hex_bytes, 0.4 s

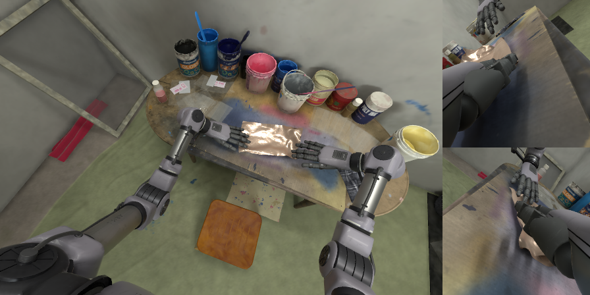R 364 670 232, -17 98 10, -86 -19 46, 24, tips 55 104 74, 30 142 98, 5 144 112, -20 145 97, -44 122 85. L 21 728 354, 26 96 -3, -95 26 17, 29, tips 55 -104 74, 30 -144 97, 5 -153 102, -20 -145 98, -45 -123 84. Base. Camera 1197, 0 91 42, 100 0 0

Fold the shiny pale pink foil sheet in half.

91AA5B7D8800800800B428008008008008008008008307C2800800800800800800800800800800800800D99800800800800800800800800800800800800800800800800800800
